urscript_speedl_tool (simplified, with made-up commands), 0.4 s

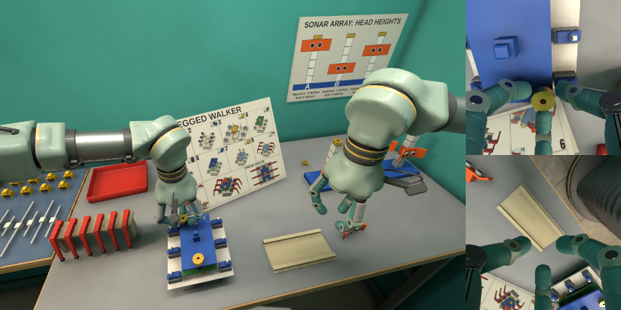R 206 377 290, 0 100 0, -84 0 -55, 30, tips 0 -23 146, 20 12 147, -20 11 147. L -127 484 358, 0 100 0, -78 0 -63, 29, tips 0 22 146, 19 -11 146, -20 -11 146. Base. Head -13 38. Camera 601, 0 62 79, 100 0 0

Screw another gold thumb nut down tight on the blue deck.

right: speedl(in_tool([0.000, 0.000, 0.000, 0.00, 0.00, 0.00]), a=5)
right: rq_move(202)
right: set_thumb([0.000, 0.000, 0.000])
right: set_index([0.000, 0.000, 0.000])
right: set_middle([0.000, 0.000, 0.000])
left: speedl(in_tool([0.000, 0.000, 0.000, 0.00, 0.00, 0.00]), a=5)
left: rq_move(247)
left: set_thumb([0.000, -0.029, -0.011])
left: set_index([-0.036, 0.020, -0.016])
left: set_middle([0.034, 0.019, -0.016])
set_base([0.000, 0.000, 0.000])
set_head([0.00, 0.00])
